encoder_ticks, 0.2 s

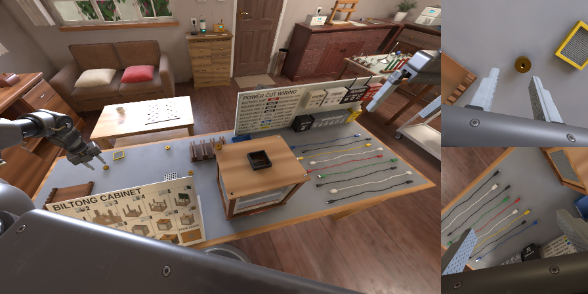R joints 142 33 -132 89 -84 41 132, 520 -360 1232, 0 0 -100, 0 100 0, 110. L joints 85 71 -121 61 -57 15 -41, 400 712 821, 0 0 -100, 81 -58 0, 42. Torso joints 763. Base. Head 12 50. Camera 125 16 1454, 63 13 -77, 21 -98 0
3665,2425,550,3061,1089,2520,3550,110,3014,2859,667,2738,1403,2223,1582,42,763,0,0,2048,2183,2618

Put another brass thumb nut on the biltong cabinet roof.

3664,2425,549,3060,1089,2520,3549,110,2993,2840,667,2715,1420,2236,1581,42,763,0,0,2048,2182,2618
